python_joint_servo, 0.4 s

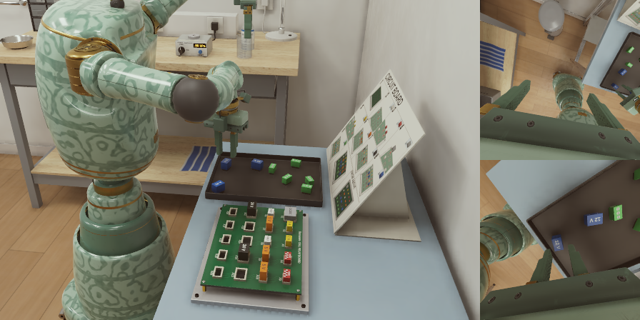R joints 100 38 -102 126 -126 97 -9, 379 -132 63, 0 -2 -100, 93 -38 1, 32. L joints 135 46 -98 107 163 -125 105, 428 211 317, 0 0 -100, 0 -100 0, 110. Torso joints 295. Base. Camera 461 -1264 654, -3 88 -48, 100 4 0
right.servo_j([1.751, 0.663, -1.785, 2.195, -2.194, 1.697, -0.160])
right.gripper.move(0.032)
left.servo_j([2.360, 0.800, -1.714, 1.860, 2.842, -2.174, 1.835])
left.gripper.move(0.110)
torso.move(0.295)
base.move(0.000, 0.000, 0.000)

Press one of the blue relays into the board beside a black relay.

right.servo_j([1.733, 0.642, -1.788, 2.184, -2.209, 1.691, -0.135])
